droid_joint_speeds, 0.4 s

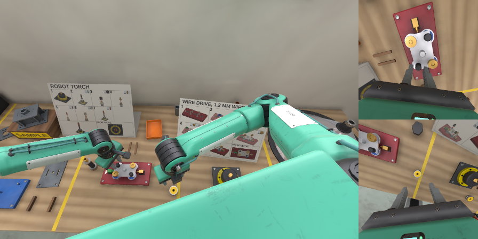R joints 56 29 -95 129 -127 92 -87, 319 -61 181, 0 0 -100, 13 -99 0, 59. L joints 69 36 -110 101 64 -64 -60, 494 163 82, 0 1 -100, -72 69 1, 27. Torso joints 831. Base. Head -18 53. Camera 127 -22 814, 57 -19 -80, -31 -95 0

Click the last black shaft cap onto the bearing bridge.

[0.00, 0.00, 0.00, 0.00, 0.00, 0.00, 0.00, 0.46, 0.31, 0.32, 0.06, 0.45, 0.20, -0.21, -0.02, 0.48, 0.000, 0.000, 0.000, 0.000, 0.00, 0.00]
